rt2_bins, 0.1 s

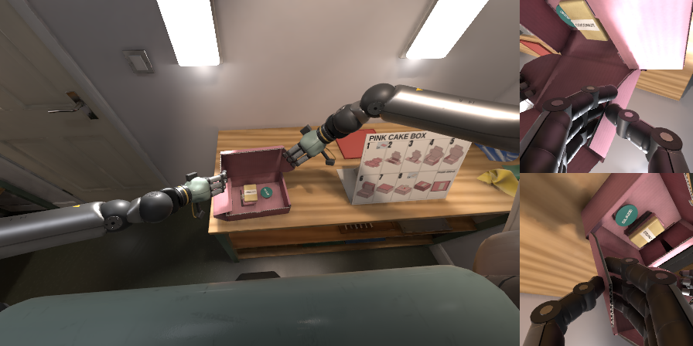R 543 -148 1013, 16 53 -83, -78 58 22, 0, tips 0 -10 144, 23 5 146, 0 6 146, -23 6 146. L 485 111 985, 66 -57 -49, 44 82 -36, 1, tips 0 8 143, 23 2 143, 0 -10 148, -23 -11 148. Base. Head -4 54. Camera 128 -5 1502, 59 -4 -81, -7 -100 0

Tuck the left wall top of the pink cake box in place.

0 128 128 128 128 128 128 255 128 128 128 128 128 128 128 128 128 128 128 128 123 133 132 123 136 126 249 128 129 128 128 127 128 128 127 128 128 127 128 128 128 128 128 128
